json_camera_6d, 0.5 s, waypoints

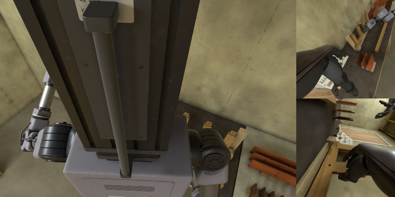R 229 207 1190, 27 -36 89, -88 -47 8, 32, tips 15 20 126, 23 76 128, 5 58 119, -11 40 66, -27 38 60. L -293 0 1021, -3 67 74, -88 33 -33, 96, tips 15 12 123, 26 -105 124, 5 -106 125, -16 -106 122, -40 -102 103. Base. Camera 1141, 2 -67 -74
{"right": {"position": [0.229, 0.207, 1.190], "rotation": [-0.395, 0.806, 0.440, -0.879, -0.471, 0.075], "gripper": 0.032, "thumb": [0.015, 0.020, 0.126], "index": [0.023, 0.076, 0.128], "middle": [0.005, 0.058, 0.119], "ring": [-0.011, 0.040, 0.066], "little": [-0.027, 0.038, 0.060]}, "left": {"position": [-0.293, 0.000, 1.021], "rotation": [0.469, 0.666, -0.580, -0.883, 0.330, -0.335], "gripper": 0.096, "thumb": [0.015, 0.012, 0.123], "index": [0.026, -0.105, 0.124], "middle": [0.005, -0.106, 0.125], "ring": [-0.016, -0.106, 0.122], "little": [-0.040, -0.102, 0.103]}, "base": [0.000, 0.000, 0.000]}

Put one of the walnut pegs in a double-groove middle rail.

{"right": {"position": [0.229, 0.207, 1.190], "rotation": [-0.395, 0.807, 0.440, -0.879, -0.471, 0.076], "gripper": 0.071, "thumb": [0.015, -0.012, 0.123], "index": [0.026, 0.105, 0.125], "middle": [0.005, 0.043, 0.075], "ring": [-0.011, 0.040, 0.066], "little": [-0.027, 0.038, 0.060]}, "left": {"position": [-0.293, 0.000, 1.021], "rotation": [0.469, 0.666, -0.580, -0.883, 0.330, -0.335], "gripper": 0.096, "thumb": [0.015, 0.012, 0.123], "index": [0.026, -0.105, 0.124], "middle": [0.005, -0.106, 0.125], "ring": [-0.016, -0.106, 0.122], "little": [-0.040, -0.102, 0.103]}, "base": [0.000, 0.000, 0.000]}
